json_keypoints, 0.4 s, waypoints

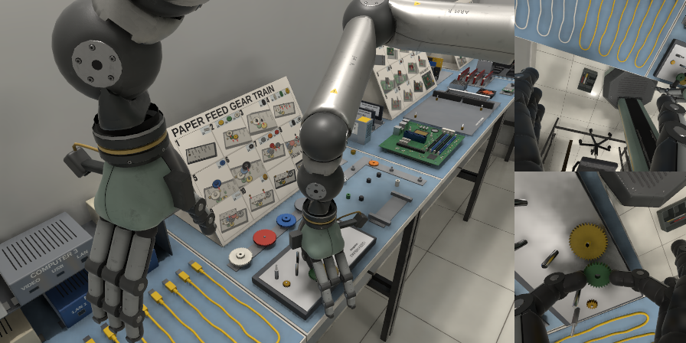R 405 48 842, -2 -2 -100, -78 62 0, 22, tips 0 -23 130, 23 82 143, 0 17 130, -23 83 143. L 474 341 1120, 0 0 -100, 0 -100 0, 126, tips 0 76 145, 23 -74 147, 0 -74 147, -23 -74 147. Base. Camera 233 533 1426, 44 -71 -55, -87 -49 -5
{"right": {"points": [406.5, 49.7, 962.1, 421.2, 34.6, 842.1, 388.2, 60.7, 842.2], "thumb": [0.0, -23.1, 129.6], "index": [23.0, 82.0, 142.9], "middle": [0.0, 16.7, 130.0], "ring": [-23.0, 82.5, 142.5]}, "left": {"points": [474.3, 341.7, 1240.5, 474.1, 268.4, 1120.6, 474.1, 414.5, 1120.4], "thumb": [0.0, 75.7, 144.9], "index": [23.0, -74.1, 146.5], "middle": [0.0, -74.1, 146.5], "ring": [-23.0, -74.1, 146.5]}, "base": [0.0, 0.0, 0.000]}

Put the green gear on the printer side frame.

{"right": {"points": [405.6, 56.3, 960.5, 415.2, 41.1, 841.1, 394.0, 57.9, 840.3], "thumb": [0.0, -18.9, 127.3], "index": [23.0, 82.8, 143.0], "middle": [0.0, 11.6, 127.9], "ring": [-23.0, 82.6, 142.5]}, "left": {"points": [474.3, 341.7, 1240.5, 474.0, 268.5, 1120.6, 474.0, 414.6, 1120.5]}, "base": [0.0, -0.1, 0.000]}
